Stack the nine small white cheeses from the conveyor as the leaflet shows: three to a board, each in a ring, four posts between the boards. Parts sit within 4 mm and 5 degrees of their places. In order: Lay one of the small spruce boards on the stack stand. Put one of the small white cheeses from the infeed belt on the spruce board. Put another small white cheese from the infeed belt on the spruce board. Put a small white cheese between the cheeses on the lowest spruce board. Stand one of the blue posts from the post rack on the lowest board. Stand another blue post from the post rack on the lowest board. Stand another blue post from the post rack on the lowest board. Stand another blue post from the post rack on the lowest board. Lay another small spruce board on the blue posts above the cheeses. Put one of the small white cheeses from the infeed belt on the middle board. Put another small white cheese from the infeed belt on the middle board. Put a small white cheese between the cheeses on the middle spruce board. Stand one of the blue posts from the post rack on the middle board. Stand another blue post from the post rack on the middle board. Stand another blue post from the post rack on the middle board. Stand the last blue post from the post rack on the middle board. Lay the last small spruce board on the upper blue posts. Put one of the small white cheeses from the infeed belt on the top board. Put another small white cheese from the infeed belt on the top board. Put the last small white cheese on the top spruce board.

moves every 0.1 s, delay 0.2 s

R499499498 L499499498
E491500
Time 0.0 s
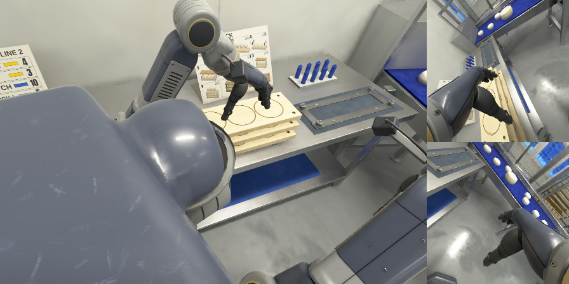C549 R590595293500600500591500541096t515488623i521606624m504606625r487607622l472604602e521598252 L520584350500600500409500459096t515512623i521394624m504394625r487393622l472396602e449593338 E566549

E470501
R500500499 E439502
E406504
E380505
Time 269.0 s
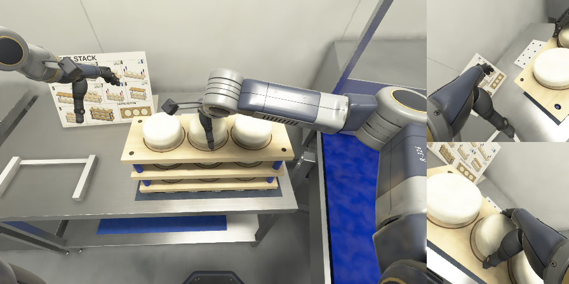C551 R495613351501600496479504598096t515482621i523616620m504609625r487604622l472601604e579565314 L424592358500600500471500404096t516530612i521377612m504376613r488375610l471380590e376559268 E500552

Rt501494496i499511491m500510493r500511494l500509494
Rt501490492l499513490
Rt499492493i499505496r500508495
Rt499499498i500497502m500501499r500505497
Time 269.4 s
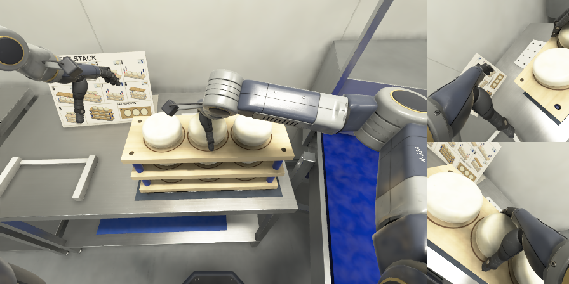C551 R495613351501600496479504598096t516477618i522622614m504616620r487612618l472609599e579566314 L424592358500600500471500404096t516530612i521377612m504376613r488375610l471380590e376559268 E500552

Ri500494505
Rt500503502i500495504r500502499
Ri500497502
hold
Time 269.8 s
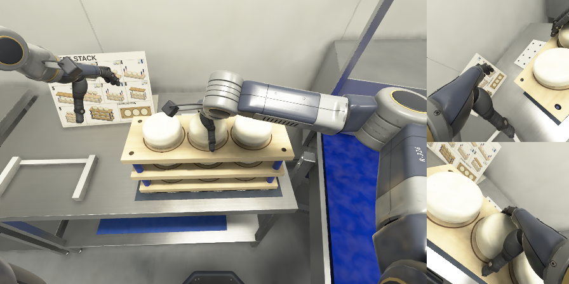C552 R495613351501600496479504598096t515474615i521621615m504619617r487619614l472613596e579566313 L424592358500600500471500404096t516530612i521377612m504376613r488375610l471380590e376559268 E500552

Ri500499500
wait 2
R501488499e499490501 L496495500500499500500
R503476499 L492492501
R513469501 L491492501500499500500
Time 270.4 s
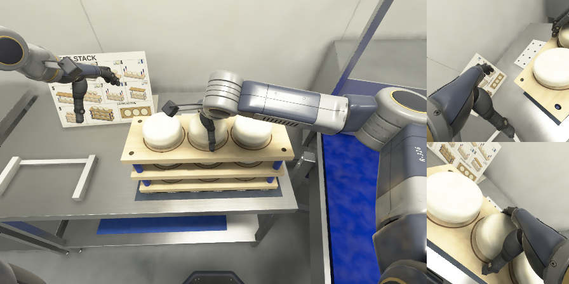C552 R495613351501600496479504598096t515475616i521619616m504619617r487620614l472613596e579566313 L424592358500600500471500404096t516530612i521377612m504376613r488375610l471380590e376559268 E500552

R525468503 L494494501500498500500
R539476505500498500500 L498496500
R549485506501497500500e540498479
R553490507501497501500e541500474
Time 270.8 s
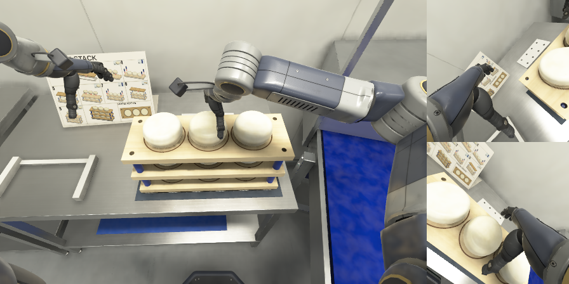C552 R501601352501600497479503598096t515475616i521619616m504619617r487620614l472613596e584560312 L421590359500600500473500404096t516530612i521377612m504376613r488375610l471380590e377558268 E500552

R552491507e537502473
R551492507500498500500e533505472
R551492508501497500500e528505472
R551492508501497500500
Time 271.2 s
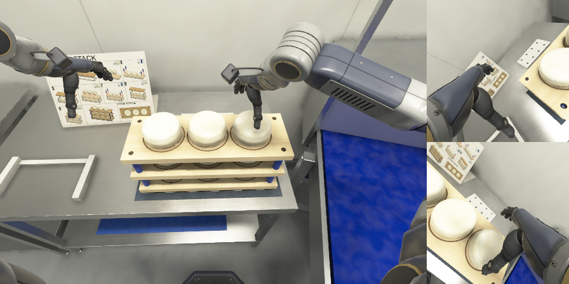C552 R525595356500600498475502597096t516475616i521619616m504619617r487620614l472613596e601559301 L420589359500600500473500404096t516530612i521377612m504376613r488375610l471380590e376558268 E500552

R552493507
R552493507501498500500
R550493507501498500500e516504476
R545493507500498500500e512501481 L500499499
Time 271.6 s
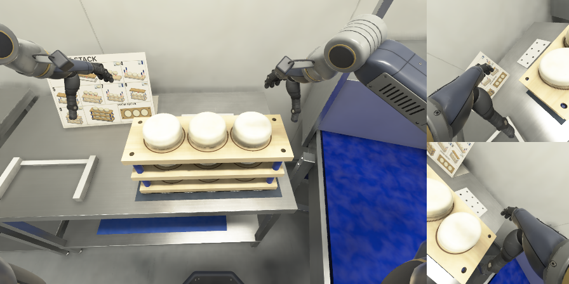C551 R548593360500600499471501596096t515475616i521619616m504619617r487620614l472613596e613564288 L420590359500600500473500404096t516530612i521377612m504376613r488375610l471380590e376559268 E500552

R538493506500498500500e508502486
R527496504
R517497502
R509498500
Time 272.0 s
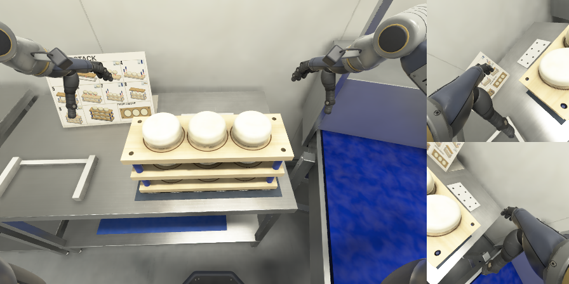C551 R567590363500600499468500595096t515475616i521619616m504619617r487620614l472613596e618564278 L420589359500600500473500404096t516530612i521377612m504376613r488375610l471380590e376558268 E500552

hold
hold
hold
hold
hold
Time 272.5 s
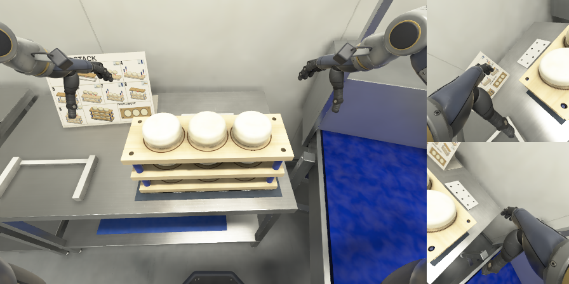C551 R570590363500600499468500595096t515475616i521619616m504619617r487620614l472613596e619565277 L420590359500600500473500404096t516530612i521377612m504376613r488375610l471380590e376558268 E500552

R499500499
L499499499
R499499499501499500500
hold
R500499499500500500500
hold
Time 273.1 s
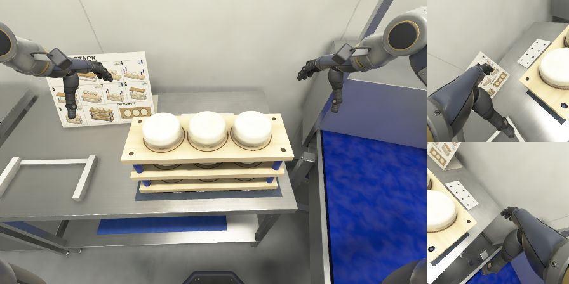C552 R570590364500600500468500595096t515475616i521619616m504619617r487620614l472613596e619565277 L420589359500600500473500404096t516530612i521377612m504376613r488375610l471380590e376558268 E500552

hold
hold
hold
hold
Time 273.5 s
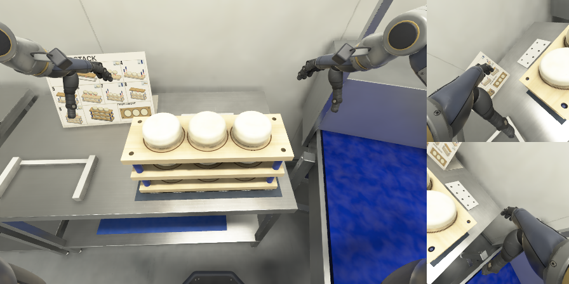C551 R570590364500600500468500595096t515475616i521619616m504619617r487620614l472613596e619565277 L420589359500600500473500404096t516530612i521377612m504376613r488375610l471380590e376558268 E500552

hold
hold
hold
hold
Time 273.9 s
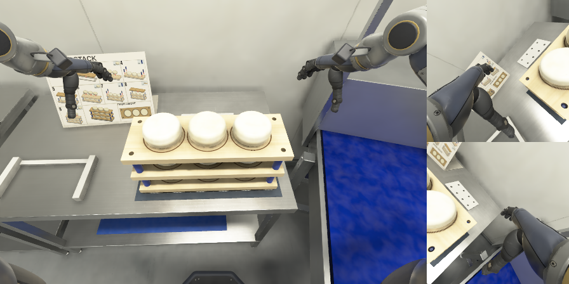C551 R570589364500600500468500595096t515475616i521619616m504619617r487620614l472613596e619565277 L420589359500600500473500404096t516530612i521377612m504376613r488375610l471380590e376558268 E500552

done
